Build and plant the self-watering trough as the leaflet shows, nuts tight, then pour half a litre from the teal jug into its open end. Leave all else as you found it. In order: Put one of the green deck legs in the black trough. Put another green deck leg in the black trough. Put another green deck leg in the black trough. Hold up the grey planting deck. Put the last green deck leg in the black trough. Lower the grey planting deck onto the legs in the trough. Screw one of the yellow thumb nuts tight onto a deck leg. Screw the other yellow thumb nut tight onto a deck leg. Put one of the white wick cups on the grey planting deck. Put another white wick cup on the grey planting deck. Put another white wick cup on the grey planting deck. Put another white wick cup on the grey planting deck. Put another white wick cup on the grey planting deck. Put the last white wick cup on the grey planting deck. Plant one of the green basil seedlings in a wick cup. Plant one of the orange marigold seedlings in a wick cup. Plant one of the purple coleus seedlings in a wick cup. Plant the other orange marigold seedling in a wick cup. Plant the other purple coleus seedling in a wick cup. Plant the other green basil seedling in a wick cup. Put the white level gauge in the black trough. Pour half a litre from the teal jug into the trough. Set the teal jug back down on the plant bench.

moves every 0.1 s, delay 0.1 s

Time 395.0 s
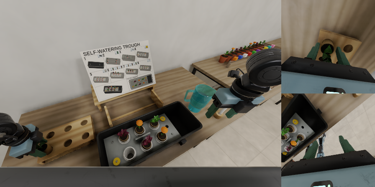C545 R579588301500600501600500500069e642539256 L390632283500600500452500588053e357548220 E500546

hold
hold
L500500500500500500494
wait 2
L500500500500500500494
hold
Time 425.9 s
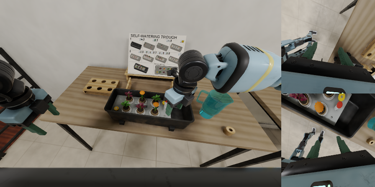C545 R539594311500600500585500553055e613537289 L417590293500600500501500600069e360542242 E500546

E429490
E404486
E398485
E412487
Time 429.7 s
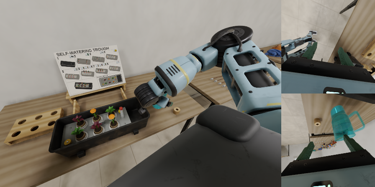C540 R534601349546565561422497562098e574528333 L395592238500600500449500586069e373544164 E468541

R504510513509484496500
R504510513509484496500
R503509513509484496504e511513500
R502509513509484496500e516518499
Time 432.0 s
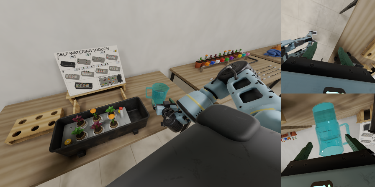C540 R537621368492524597400501491109e594553330 L395592238500600500449500586069e373544165 E468541

R500518500e500518499
R500524501e499522498
R500524502500500501500e497521498
R500527502500500501500e496522498
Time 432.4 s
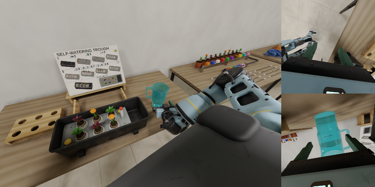C540 R537627368492524597400501491109e594559329 L395592238499600500449500586069e373544165 E468541

R499526503e496522497
R499521510e498518496
R498517516e499514496
R498511521e500510497
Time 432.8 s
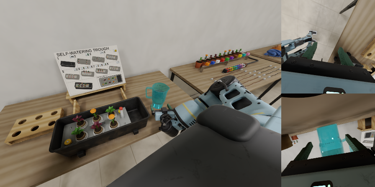C540 R537638372492524597400500492109e593568328 L395592238499600500449500586069e373544165 E468541

R497505524e501506497
R498502523
R499500520500500500495
R499500516
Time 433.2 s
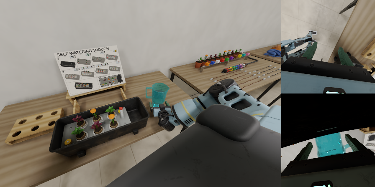C540 R535641382492524597400500491108e592571327 L395592238499600500449500586069e373544165 E468541

R499499512
hold
R500500501
hold
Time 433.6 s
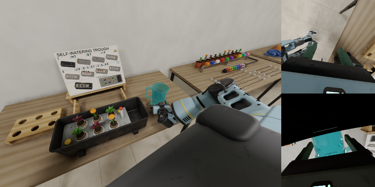C540 R535641386492524597400500492104e592571328 L395592238500600500449500586069e373544165 E468541

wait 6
R500500500500500500460
R500500500500500500460
R500500500500500500460
hold
hold
R500500500500500500460
R501500500500500500460
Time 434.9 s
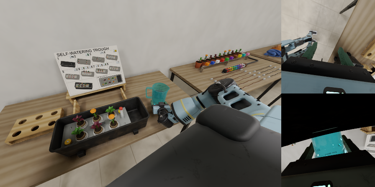C540 R535641386492524597400500491085e592571328 L395592238500600500449500586069e373544165 E468541

R500500500500500500490
R500500500500500500490
R500500500500500500490
hold
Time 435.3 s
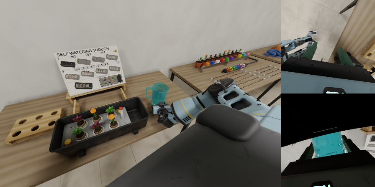C540 R535641386492524597400500491085e592571328 L395592238500600500449500586069e373544165 E468541

hold
hold
hold
R500497501
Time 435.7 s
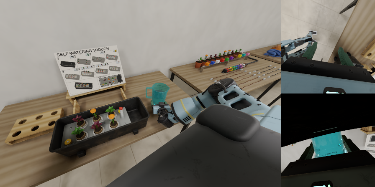C540 R535641386492524597400500491085e592571328 L395592238500600500449500586069e373544165 E468541

R500493501
R500489501
R499486500
R499486499
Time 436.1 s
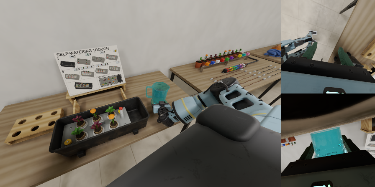C540 R535639386492525597400500491085e593570327 L395592238499600500449500586069e373544165 E468541

R499488499
hold
hold
R499498500
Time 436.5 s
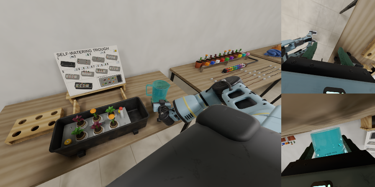C540 R535635386492525597400500491085e594568327 L395592238499600500449500586069e373544165 E468541

hold
hold
hold
hold
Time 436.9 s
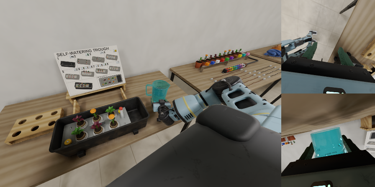C540 R535635386492524597400500491085e594568327 L395592238499600500449500586069e373544165 E468541

hold
hold
hold
hold
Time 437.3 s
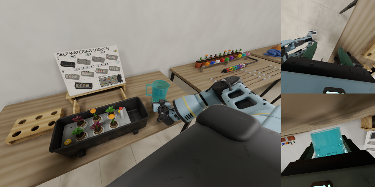C540 R535635386492524597400500491085e594568327 L395592238499600500449500586069e373544165 E468541

R501495498
R501491497501500500500
R501487495
R501486493501499500500
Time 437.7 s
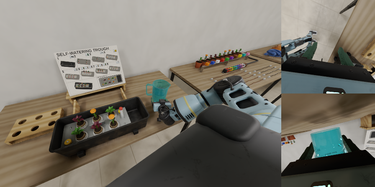C540 R535633385492524597400500491085e595567327 L395592238499600500449500586069e373544165 E468541

R502487488501498500500
R504489483500496500500
R505492478500495500500
R505493474500494500500
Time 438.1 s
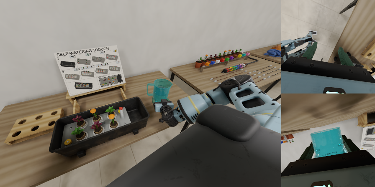C540 R536629380489524596401500488085e600565325 L395592238500600500449500586069e373544165 E468541

R506494472501493500500
R508494472501492500500
R507496472500492500500
R506495472500492500500e523499483
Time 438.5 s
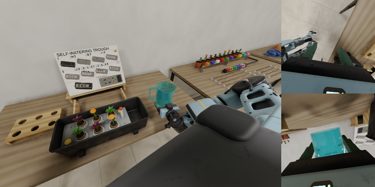C540 R539627369479524595402500478085e609563320 L395592238500600500449500586069e373544165 E468541

R504495471500490500500
R502496471500488500500
R498495474501488501500
R496500476500488500500
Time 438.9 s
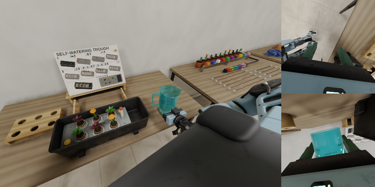C540 R541624356465524590407500464085e618560312 L395591238499600500449500586069e373544164 E468541

R494499478500487500500
R494498478500487500500
R495498477501488500500
R495499477501488501500
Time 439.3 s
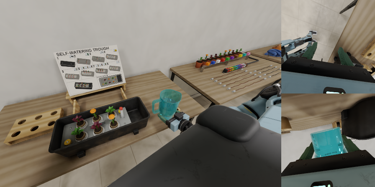C540 R539624346449524582415501447085e624558307 L395591238500600500449500586069e373544164 E468541

R495499479500487501500
R495499479500487500500
R495498478500488500500
R495498477500488500500
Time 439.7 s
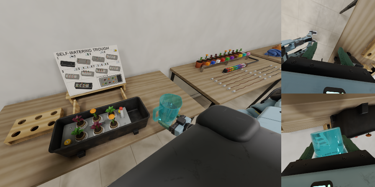C540 R537624336432524570428501430085e627556303 L395591238500600500449500586069e373544164 E468541

R495499478500488500500
R495499478500487500500
R492499480500487501500
R489499483500488501500
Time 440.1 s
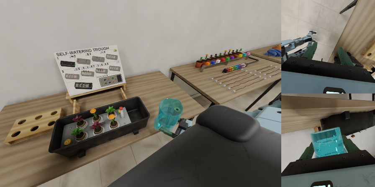C540 R535625327422524558441501420085e630554299 L395591238500600500449500586069e373544164 E468541

R486498485499488501500
R484498486499487500500
R481497487499487501500
R480497488499488501500
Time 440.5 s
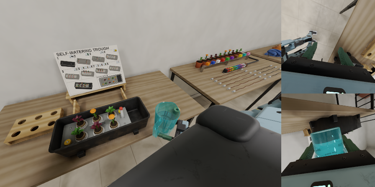C540 R528625320412525540459500409085e630554299 L395591238499600500449500586069e373544164 E468541

R479498488499488501500
R480498489499488501500
R480498489499488501500
R481499489499488501500
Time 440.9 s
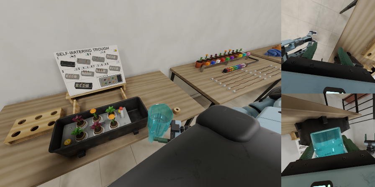C540 R519624315406524522476497403085e627557303 L395591238499600500449500586069e373544164 E468541

R480499488499487501500
R481499488499487501500
R481498488499488501500
R481497488498488501500
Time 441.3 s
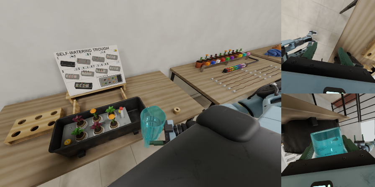C540 R511625310403524504495496400085e622559309 L395591238499600500449500586069e373544164 E468541

R480496488497489501500
R480495489495490501500
R482494491491492502500
R484493493489495502500
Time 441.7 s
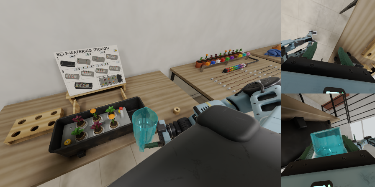C540 R502623305403522487511490401085e615561315 L395591238499600500449500586069e373544164 E468541

R487492495488498502500
R489490496488500502500
R491491496488500502500
R491491495489500502500
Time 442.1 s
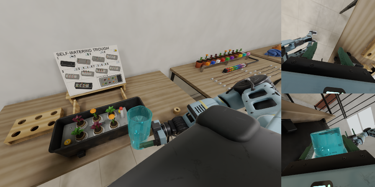C540 R497620303403517480514472405085e609562320 L395591238499600500449500586069e373544164 E468541

R492493496490500502500
R494494497490500502500
R495495498491500501500
R495495499492500501500
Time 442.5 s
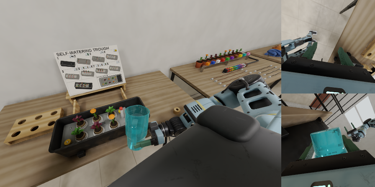C540 R494618301403511478515457411085e606562322 L395591238500600500449500586069e373544164 E468541

R496495500493500502500
R497496500494500501500
R497496499495500501500
R496496498495500501500
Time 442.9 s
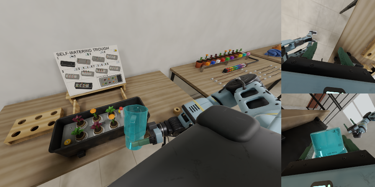C540 R492617301403508477516448416085e604563323 L395591238500600500449500586069e373544164 E468541

R497498499496500501500e499504499
R498498500497500501500
hold
hold
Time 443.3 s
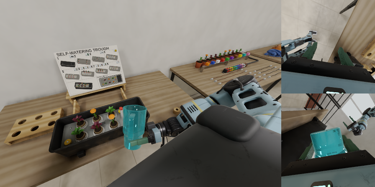C540 R491617301403505476516443419085e603564323 L395592238500600500449500586069e373544164 E468541

hold
hold
hold
hold
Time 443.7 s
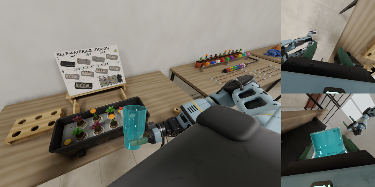C540 R491617301403506477516443419085e603564323 L395592238500600500449500586069e373544164 E468541

hold
hold
hold
hold
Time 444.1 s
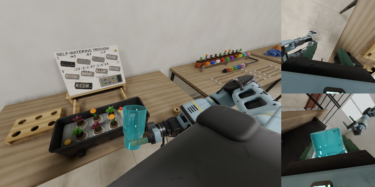C540 R491617301403506477516443419085e603564323 L395592238500600500449500586069e373544164 E468541

hold
R499497500499500500500
R498496500497500500500
R498496499496500501500
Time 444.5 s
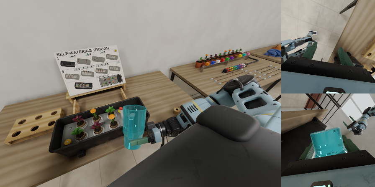C540 R490616301403505477516442420085e603564324 L395592238500600500449500586069e373544164 E468541

R498497499496500501500
R497497500496500501500
R497496500496500501500
R498497500497500501500
